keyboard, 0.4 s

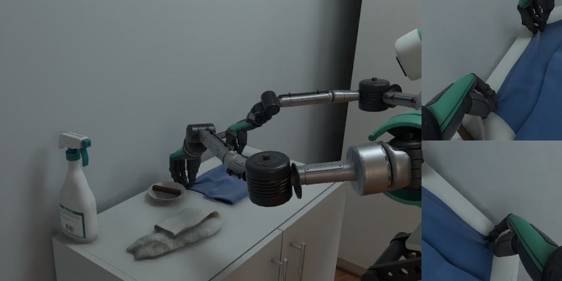R 99 676 1539, -1 100 -1, -87 0 50, 0, tips 16 37 125, 21 52 126, 8 52 126, -13 47 122, -28 49 110. L -48 676 1332, 0 100 1, 44 0 -90, 1, tips 15 -37 125, 22 -53 126, 5 -53 126, -13 -48 122, -28 -49 109. Camera 693, 1 38 93, 100 -2 0

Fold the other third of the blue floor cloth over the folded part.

R> d10 r33 s5 L> d13 r37 s6 x1
